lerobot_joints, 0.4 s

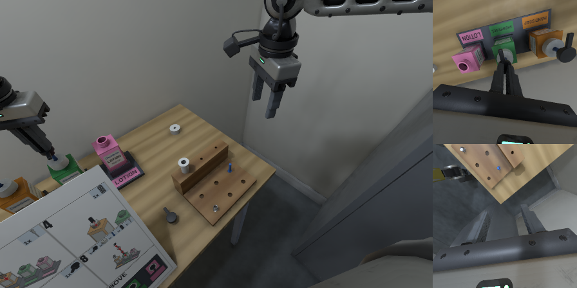R joints 116 50 -116 104 -75 81 138, 440 -239 253, 0 0 -100, 100 1 0, 60. L joints 93 47 -96 84 -88 86 35, 511 268 201, 1 0 -100, 3 100 0, 7. Torso joints 486. Base. Head -17 49. Camera 115 -23 536, 63 -20 -75, -30 -96 0
{"right_j1.pos": 116.1, "right_j2.pos": 50.5, "right_j3.pos": -116.1, "right_j4.pos": 103.7, "right_j5.pos": -75.0, "right_j6.pos": 81.0, "right_j7.pos": 137.5, "right_grip.pos": 55, "left_j1.pos": 92.6, "left_j2.pos": 47.0, "left_j3.pos": -95.8, "left_j4.pos": 84.4, "left_j5.pos": -88.3, "left_j6.pos": 85.7, "left_j7.pos": 35.4, "left_grip.pos": 6, "t1.pos": 485.9, "forward.pos": 0.0, "left.pos": 0.0, "turn_left.pos": 0.0, "pan.pos": -17.2, "tilt.pos": 48.7}

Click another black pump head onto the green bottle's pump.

{"right_j1.pos": 116.1, "right_j2.pos": 50.4, "right_j3.pos": -116.1, "right_j4.pos": 103.6, "right_j5.pos": -75.0, "right_j6.pos": 81.1, "right_j7.pos": 137.5, "right_grip.pos": 55, "left_j1.pos": 92.4, "left_j2.pos": 47.0, "left_j3.pos": -95.8, "left_j4.pos": 84.3, "left_j5.pos": -88.3, "left_j6.pos": 85.6, "left_j7.pos": 35.3, "left_grip.pos": 8, "t1.pos": 486.0, "forward.pos": 0.0, "left.pos": 0.0, "turn_left.pos": 0.0, "pan.pos": -17.2, "tilt.pos": 48.7}
